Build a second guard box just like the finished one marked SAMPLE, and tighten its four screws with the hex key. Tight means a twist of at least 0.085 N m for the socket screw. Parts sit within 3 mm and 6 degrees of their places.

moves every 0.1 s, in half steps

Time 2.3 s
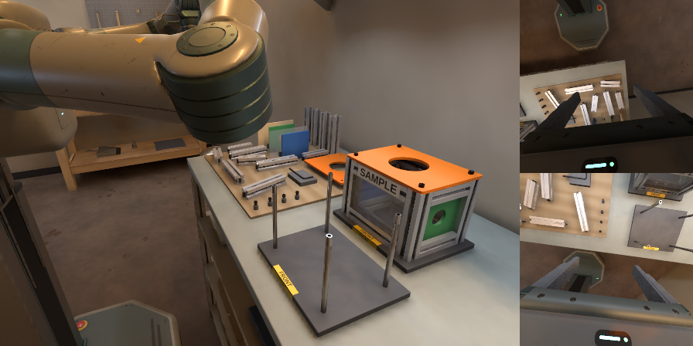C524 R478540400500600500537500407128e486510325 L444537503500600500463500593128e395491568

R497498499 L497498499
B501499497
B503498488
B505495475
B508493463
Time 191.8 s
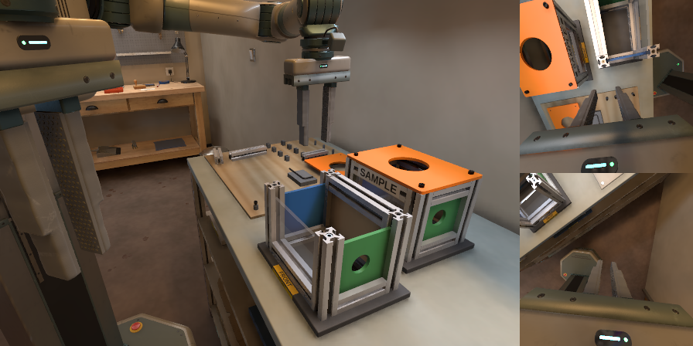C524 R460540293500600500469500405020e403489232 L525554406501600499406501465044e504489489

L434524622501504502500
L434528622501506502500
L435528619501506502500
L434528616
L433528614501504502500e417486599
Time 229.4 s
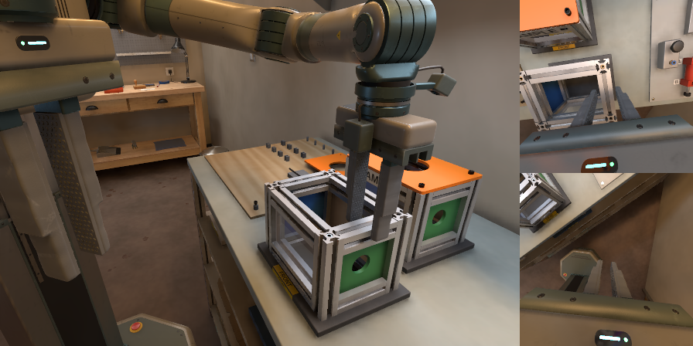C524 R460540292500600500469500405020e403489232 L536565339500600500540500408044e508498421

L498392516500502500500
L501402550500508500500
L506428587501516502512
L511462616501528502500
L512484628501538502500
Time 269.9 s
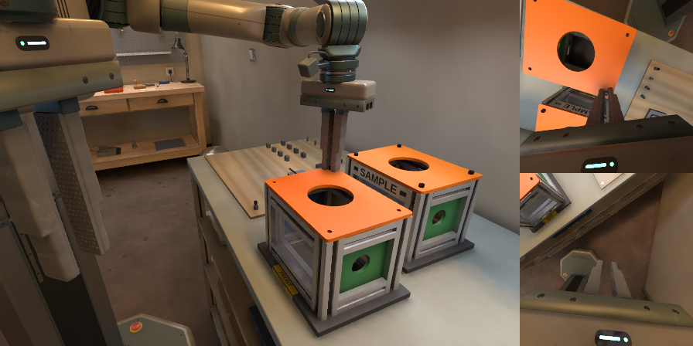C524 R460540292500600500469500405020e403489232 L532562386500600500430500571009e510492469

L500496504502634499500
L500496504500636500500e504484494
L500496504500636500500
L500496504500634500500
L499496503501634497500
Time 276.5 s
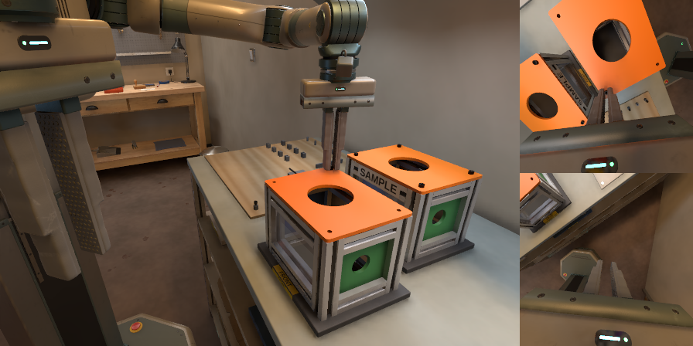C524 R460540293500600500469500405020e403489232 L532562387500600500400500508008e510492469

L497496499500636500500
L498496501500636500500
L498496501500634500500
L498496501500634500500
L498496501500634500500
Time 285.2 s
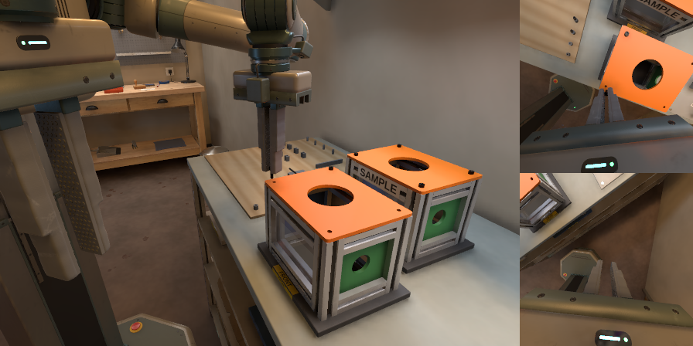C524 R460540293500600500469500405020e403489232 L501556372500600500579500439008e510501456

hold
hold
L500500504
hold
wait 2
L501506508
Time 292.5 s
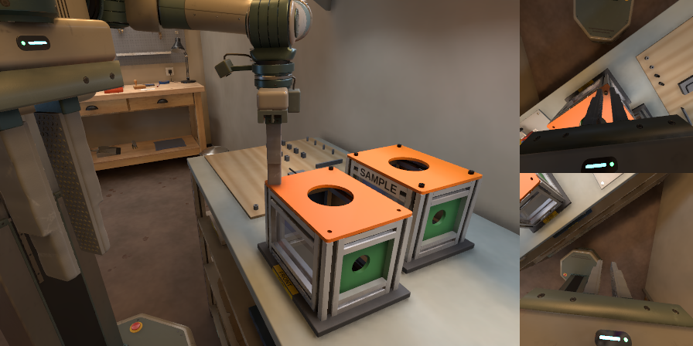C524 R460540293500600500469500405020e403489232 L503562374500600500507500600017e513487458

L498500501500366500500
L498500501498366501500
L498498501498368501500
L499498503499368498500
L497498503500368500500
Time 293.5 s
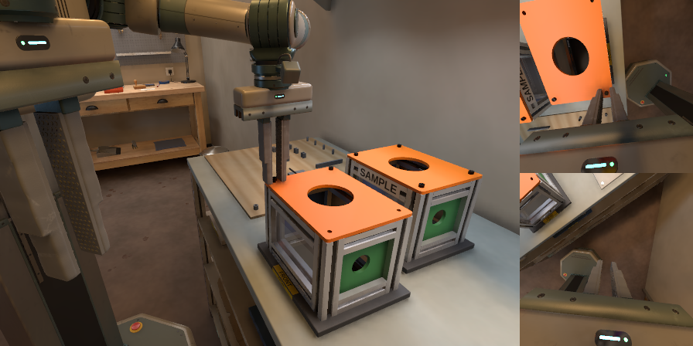C524 R460540293500600500469500405020e403489232 L503562374500600500413500451017e512494458

L499498503500368500500
L499498503500368500500
L498498501500368500500
L498498501499368498500
L497498503499368498500e496518500
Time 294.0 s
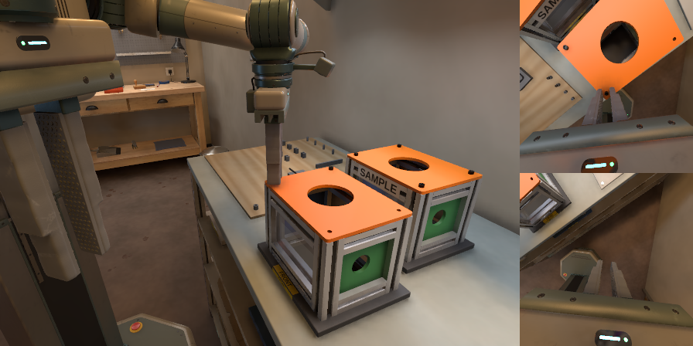C524 R460540292500600500469500405020e403489232 L503562374500600500496500400017e511499458

L497500503500366500500
L497498503500366500500
L498500501500368500500
L498500501500374500500
L499498503499410498500
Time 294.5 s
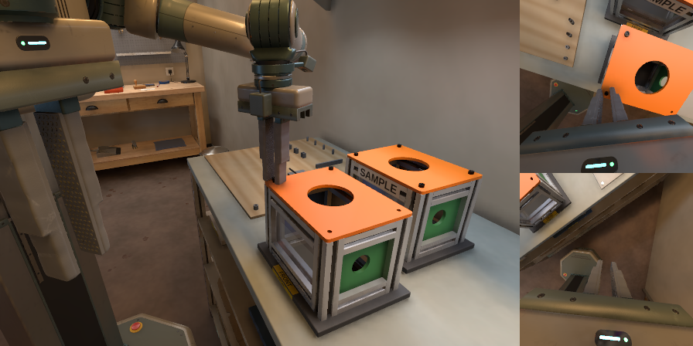C524 R460540292500600500469500405020e403489232 L503562374500600500582500442017e509504458

L497500503500458500483
L499498503500528500500
L496498502500584500500
L496498502500620500500e508472499
L497498503500632500500
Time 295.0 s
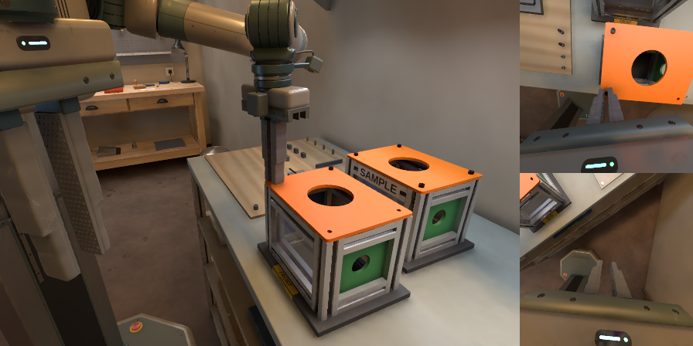C524 R460540293500600500469500405020e403489232 L503562374500600500552500415009e510503458

L496498502500634500500
L497498503500634500500
L497498503500634500500
L497498503500634500500
L497498503500634500500
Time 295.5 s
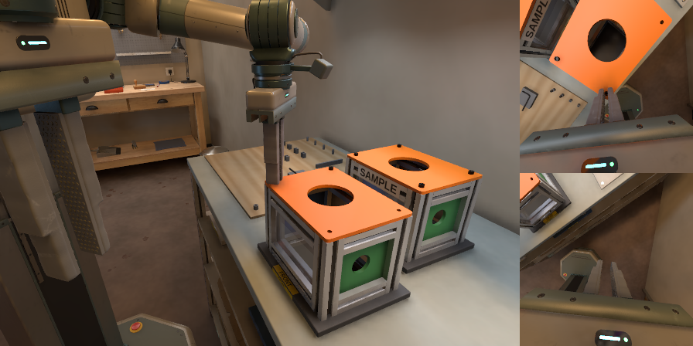C524 R460540292500600500469500405020e403489232 L503562374500600500454500411009e511498458

L497498503500634500500
L497498503502634499500e505474498
L497498503502634499500
L497496503502634499500
L499496503501636502500
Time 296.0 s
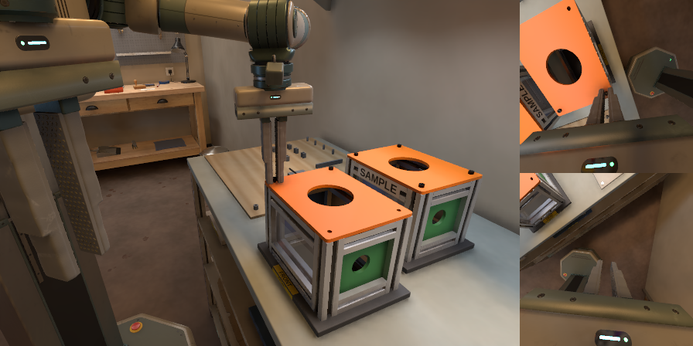C524 R460540292500600500469500405020e403489232 L503562374501600500401501484009e512493458

L499496503501636502500
L499496503500634500500
L499496503500634500500
L499498503500634500500
L499498503500634500500e503480497
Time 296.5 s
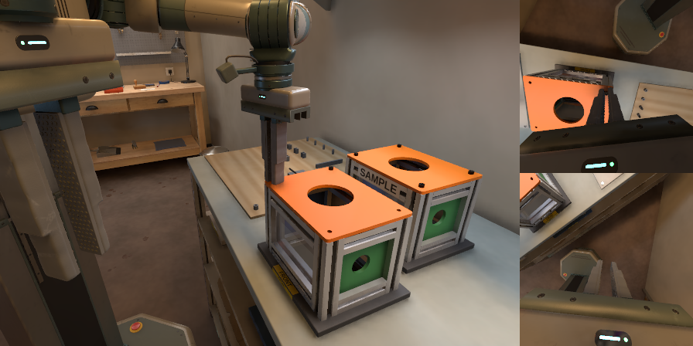C524 R460540293500600500469500405020e403489232 L503562374500600500436500577009e512490458

L497496503500634500500
L497496503500634500500
L497496503500636500500
L497496503500636500500
L499496503502634499500
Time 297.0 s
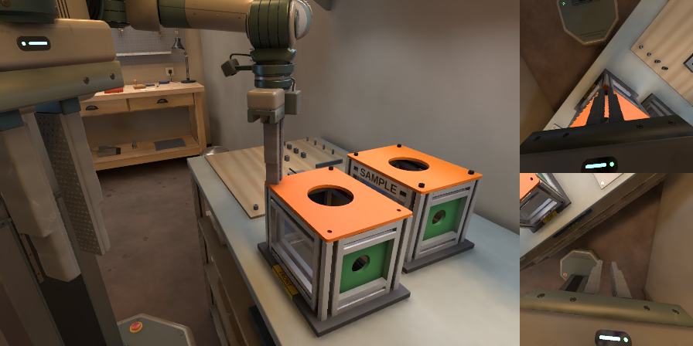C524 R460540292500600500469500405020e403489232 L503562374500600500543500590009e513486458

L499498503501634497500
L499498503499634498500e502480495
L499498503500634500500
L499498503500628500500
L499498503500588500500
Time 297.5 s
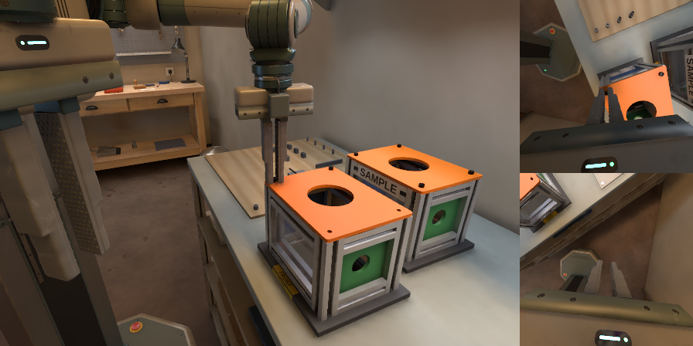C524 R460540293500600500469500405020e403489232 L503562374500600500598500520009e513483457

L499498503500546500500
hold
hold
hold
L499498503500454500514
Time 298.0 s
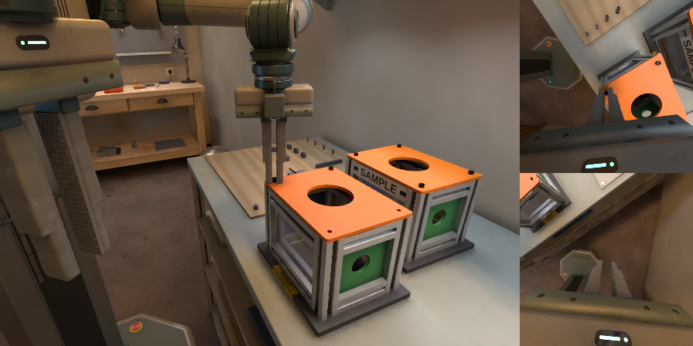C524 R460540292500600500469500405020e403489232 L503562374500600500600500501009e513482457

L499498503500408500508
L497498503500376500500
L497498503500368500500
L496496502500366500500
L498496501500366500500
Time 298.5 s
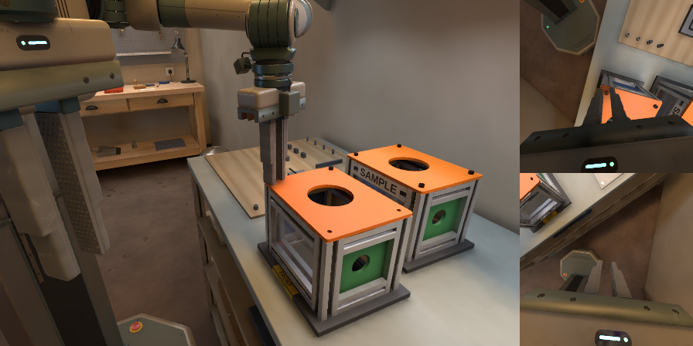C524 R460540293500600500469500405020e403489232 L503562374500600500566500575017e513485458

L498498501500366500500e499510498
L498500501499366498500
L499498503499366498500
L499500503500366500500
L499498503498366501500
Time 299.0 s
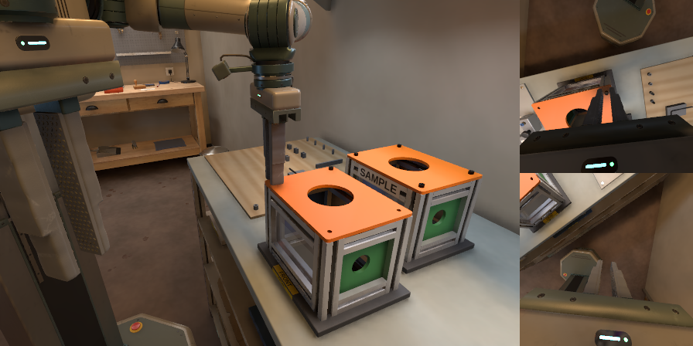C524 R460540293500600500469500405020e403489232 L503562374500600501460500592017e513488458

L497498503498366501500
L497498503499366498500
L499500503500366500500e498512496
L498500501500366500500
L498498501500366500500
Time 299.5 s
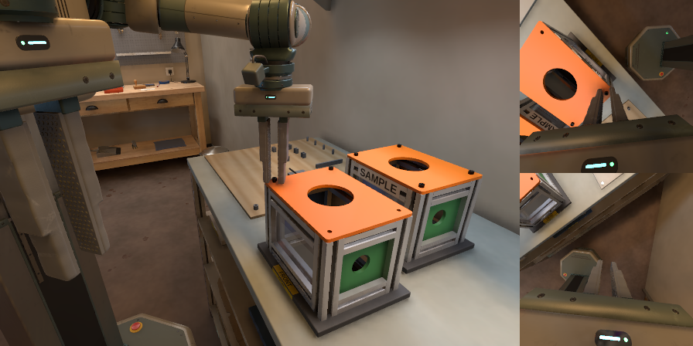C524 R460540293500600500469500405020e403489232 L502562374500600500401500512017e512491458

L499498503499366498500
L499498503499366498500
L499498503499366498500
L497498503498366501500
L499498503500366500500
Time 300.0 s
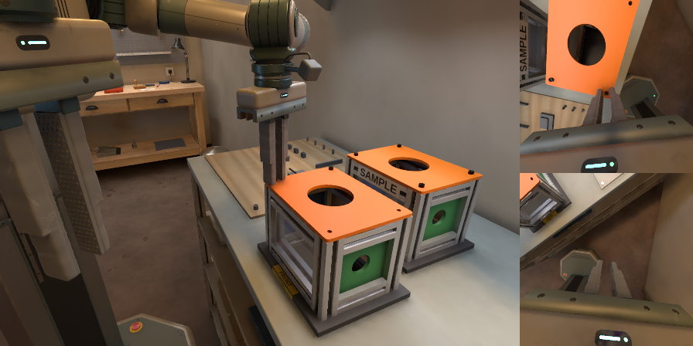C524 R460540293500600500469500405020e403489232 L503562374500600500431500428017e511496458

L497500503500366500500e497518497
L497500503500366500500
L497498503499366498500
L497498503499366498500
L498498501500366500500
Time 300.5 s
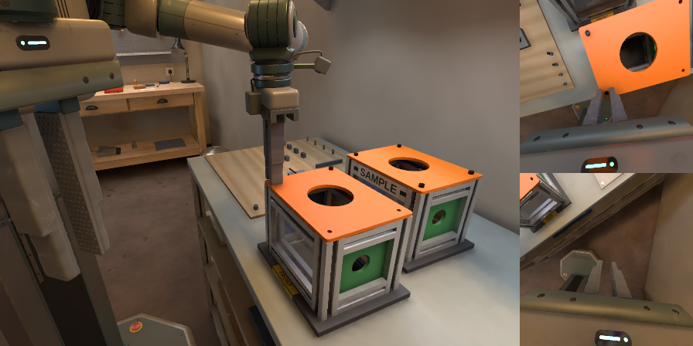C524 R460540293500600500469500405020e403489232 L502562374501600500536500407017e510501458

L498500501500366500500
L498500501500374500500e496520495
L499498503500410500500
L499498503500458500483
L499498503500526500500
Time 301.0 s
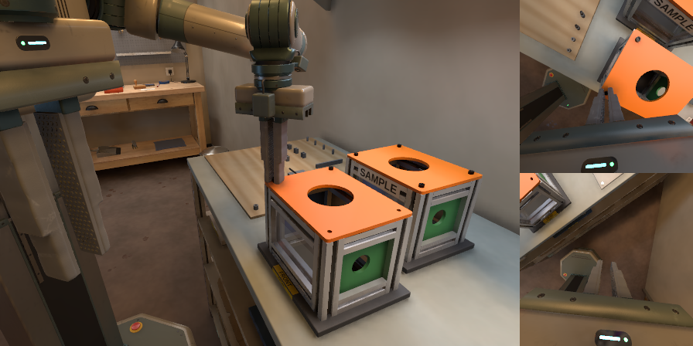C524 R460540292500600500469500405020e403489232 L502562374500600500587500451009e509505458

L497498503500584500500
L497498503500620500500
L497498503500632500500
L497498503500634500500
L499498503500634500500
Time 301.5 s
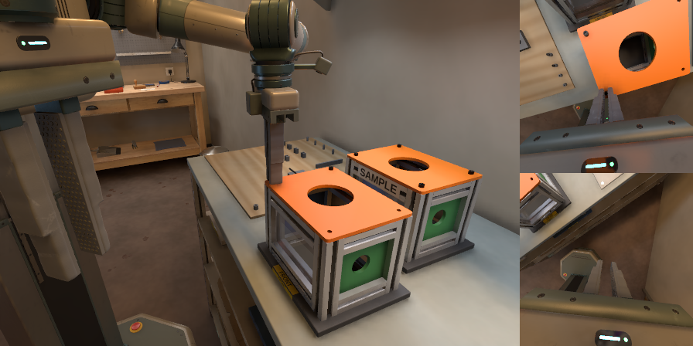C524 R460540292500600500469500405020e403489232 L502562374500600500514500401009e510501458

L496498502500634500500e506472499
L496498502500634500500
L499498503500634500500
L499498503500634500500
L499498503500634500500
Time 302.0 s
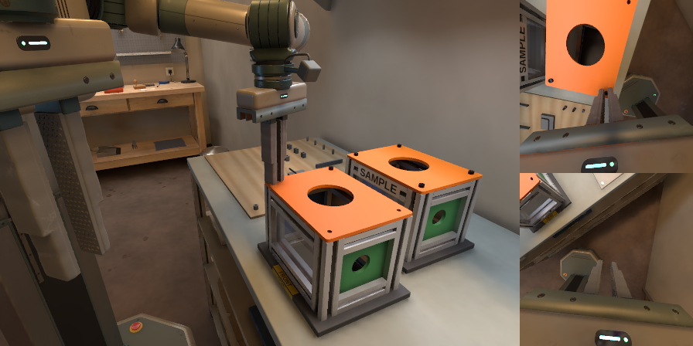C524 R460540293500600500469500405020e403489232 L502562374500600500422500437009e511496458

L499498503500634500500
L499498503500636500500
L499498503500636500500
L499498503500634500500e504478498
L497498503500634500500
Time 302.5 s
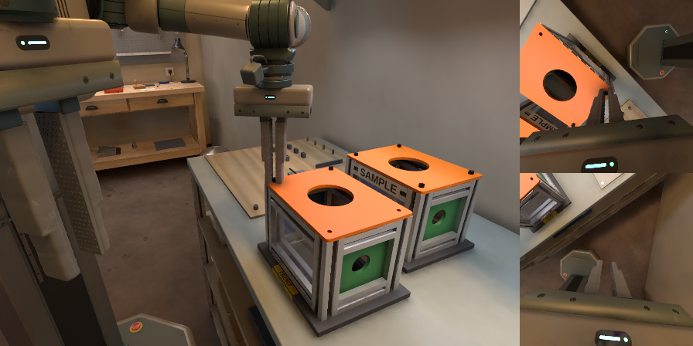C524 R460540292500600500469500405020e403489232 L503562374500600500406500535009e512492458

L499498503500634500500
L499498503500634500500
L499498503500634500500
L499498503500634500500
L499498503500636500500
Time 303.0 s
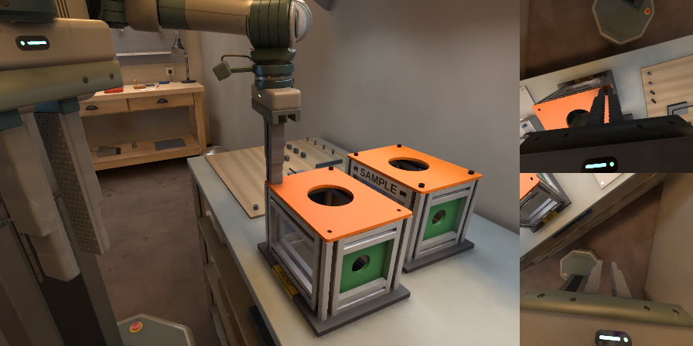C524 R460540292500600500469500405020e403489232 L503562374500600500482500598009e512488458

L499498503499636498500e502480495
L499496503499634498500
L499496503500634500500
L499496503502634499500
L499496503502634499500
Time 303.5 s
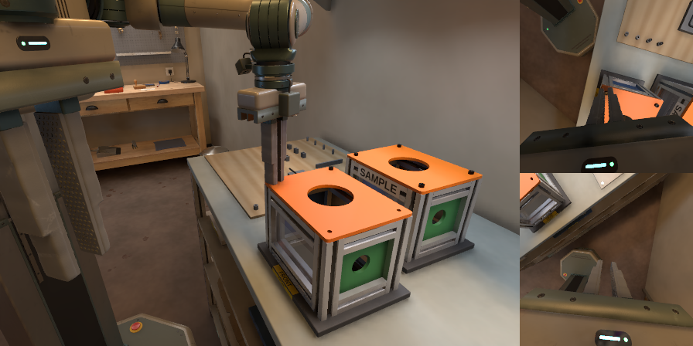C524 R460540293500600500469500405020e403489232 L503562374500600500568500573008e513485458

L499496503499634498500
L499496503500628500500
L499496503500590500500
hold
hold
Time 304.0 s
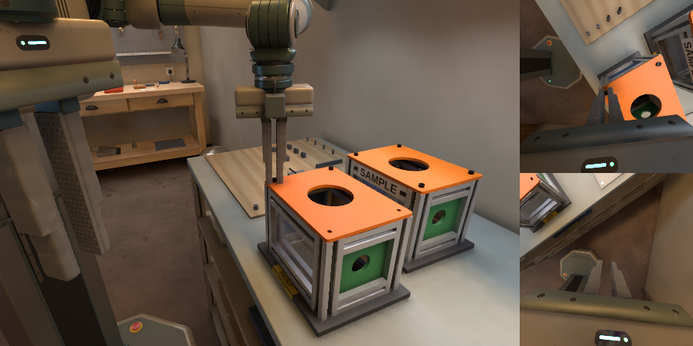C524 R460540292500600500469500405020e403489232 L503562374500600500600500501008e513483457

hold
hold
L499496503499454498514
L499496503499408498508e500504500
L497498503500378500500
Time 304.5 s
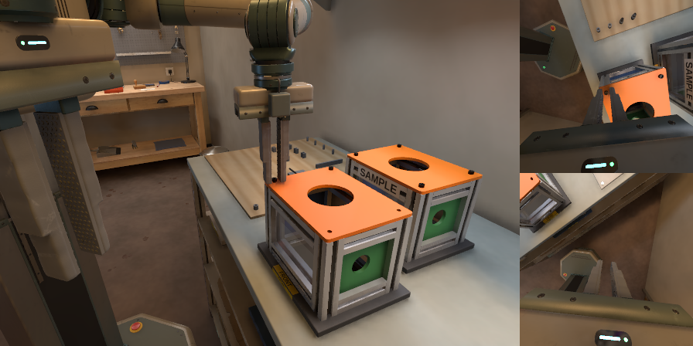C524 R460540293500600500469500405020e403489232 L503562374501600500594499534017e513483457

L499498503498370501500
L499498503498366501500
L499498503500366500500
L497500503500366500500e499512498
L498500501500366500500
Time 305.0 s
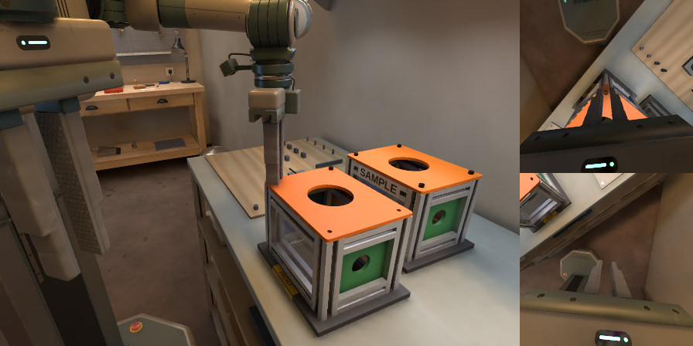C524 R460540293500600500469500405020e403489232 L503562374500600500530500595016e513486458

L498498501498366501500
L499498503498366501500
L498500505500366500500
L497500503500366500500
L496498502500366500500
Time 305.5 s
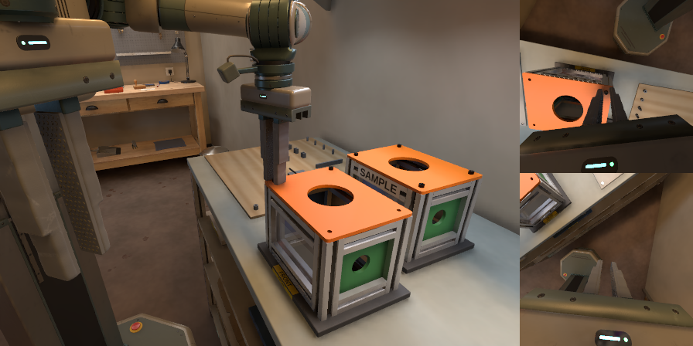C524 R460540293500600500469500405020e403489232 L503562374500600500426500567016e512490458

L498498501499366498500e498512496
L498498501499366498500
L498500501499368498500
L497498503498368501500
L497498503498366501500
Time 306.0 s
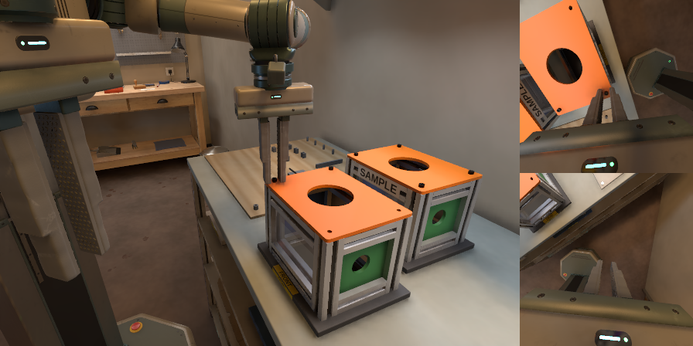C524 R460540292500600500469500405020e403489232 L503562374500600500404500472016e512493458

L497498503500366500500
L496500502500366500500e497518499
L498498501500366500500
L498500501499366498500
L499498503499366498500
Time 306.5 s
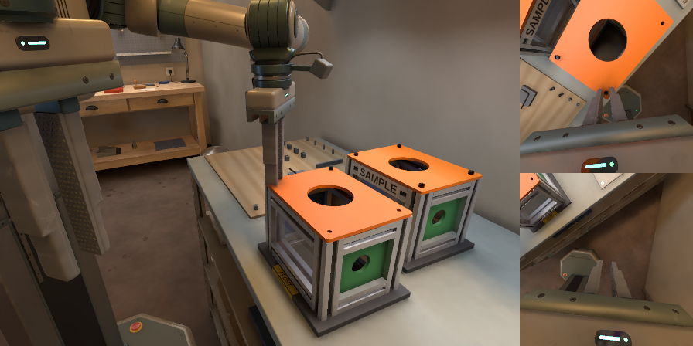C524 R460540292500600500469500405020e403489232 L502562373500600500475500403016e511498458

L499498503500366500500
L499498503500366500500
L497498503500366500500e496520500
L497498503500366500500
L497500503500374500500
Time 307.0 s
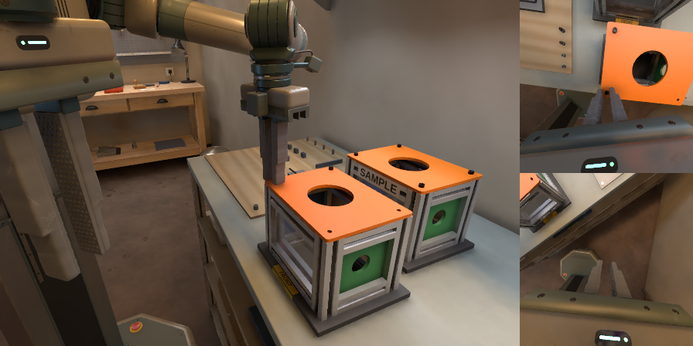C524 R460540292500600500469500405020e403489232 L502562374500600500570500429016e510502458

L499500503500410500500
L499500503500458500483
L499498503500526500500
L497498503500584500500
L497498503500620500500
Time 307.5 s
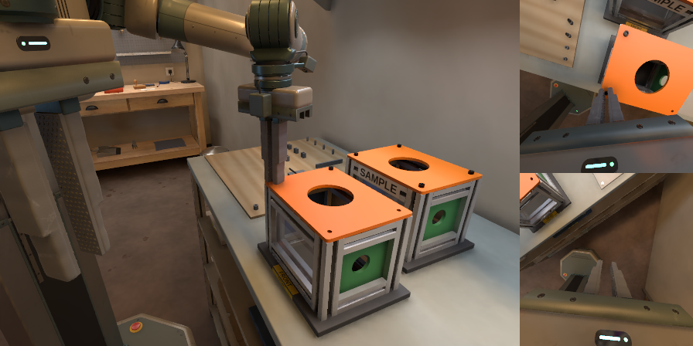C524 R460540292500600500469500405020e403489232 L503562374500600500575500434009e509504458

L497498503500632500500e507472501
L497498503500634500500
L497498503500634500500
L497498503500634500500
L497498503500634500500
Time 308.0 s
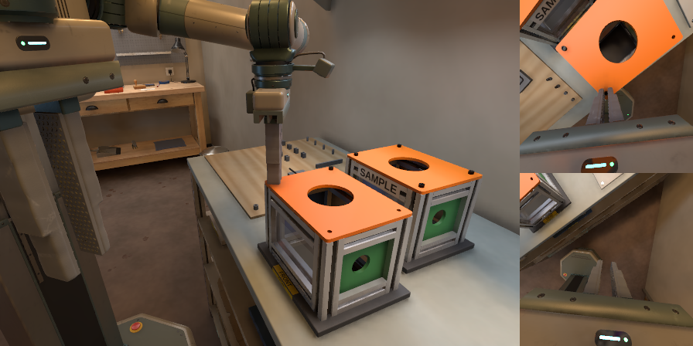C524 R460540292500600500469500405020e403489232 L503562374500600500473500404008e511498458

L497498503500636500500
L497498503500636500500
L497498503502634499500e505474498
L497498503502634499500
L497498503500634500500
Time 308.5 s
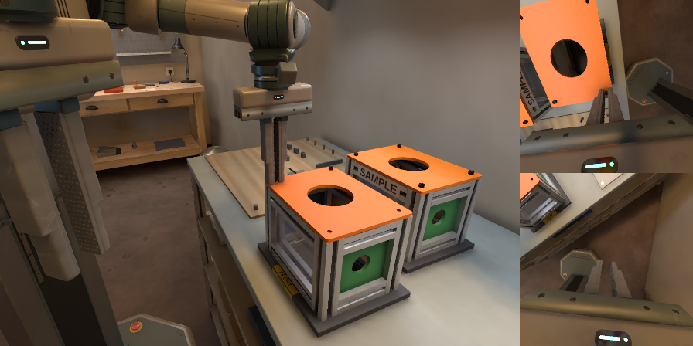C524 R460540292500600500469500405020e403489232 L503562374500600500403500474008e512494458

L497496503500634500500
L497496503500634500500
L497496503500634500500
L497496503502636499500
L497496503502636499500
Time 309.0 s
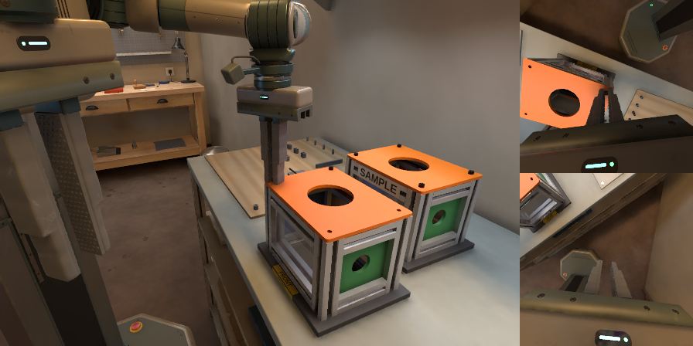C524 R460540292500600500469500405020e403489232 L503562374500600500429500570008e512490458

L497496503502634499500e504476494
L497496503500634500500
L497496503500634500500
L497496503502634499500
L497496503502634499500
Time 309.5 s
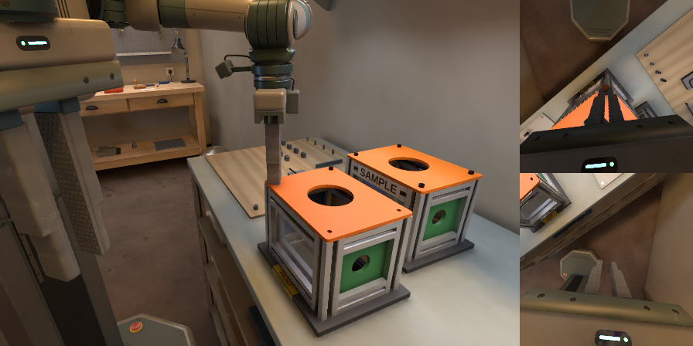C524 R460540292500600500469500405020e403489232 L503562374501600500523500597008e513486458

L497496503502634499500
L497496503502636499500
L499496503502636499500
L499496503502636499500
L498496501500626500500e501486493
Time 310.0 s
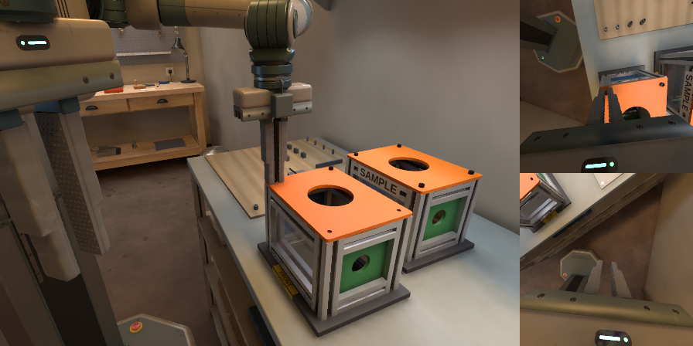C524 R460540292500600500469500405020e403489232 L503562374501600500596499529008e513484458

L498496501500588500500
L498496501500544500500
hold
hold
hold
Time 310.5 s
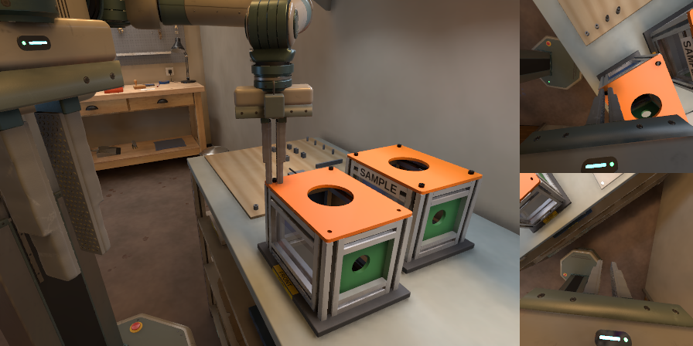C524 R460540293500600500469500405020e403489232 L503562374500600500600500501008e513482457

L497496503500454500514
L497496503500408500508
L497496503500378500500
L497498503500370500500
L499498503500366500500e499512498
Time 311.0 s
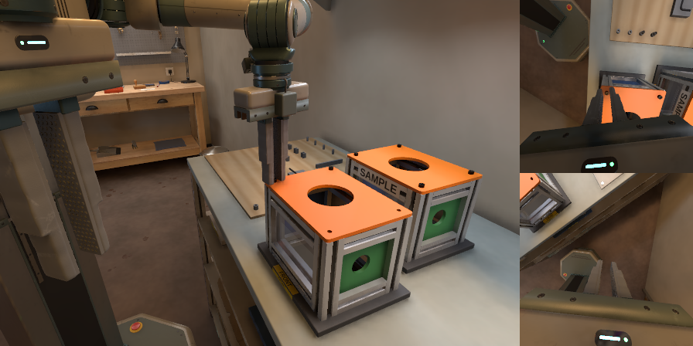C524 R460540292500600500469500405020e403489232 L502562374500600500574499568016e513484457

L499498503500366500500
L499500503500366500500
L499500503498366501500
L499500503497366499500
L499498503499366498500e499512503
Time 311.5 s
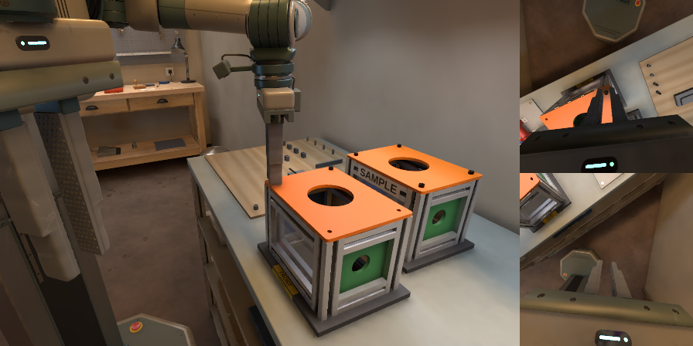C524 R460540292500600500469500405020e403489232 L503562374500600500479500598016e513487458

L499498503500366500500
L498498501500366500500
L498498501498366501500
L498498501500368500500
L497498503500368500500e498514501
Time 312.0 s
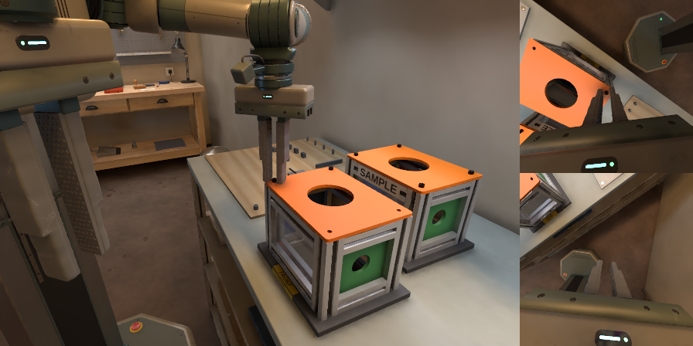C524 R460540292500600500469500405020e403489232 L503562374500600500406500533016e512491458

L497498503500366500500
L499498503499366498500
L499498503499366498500
L499500503500366500500
L496500502498366501500
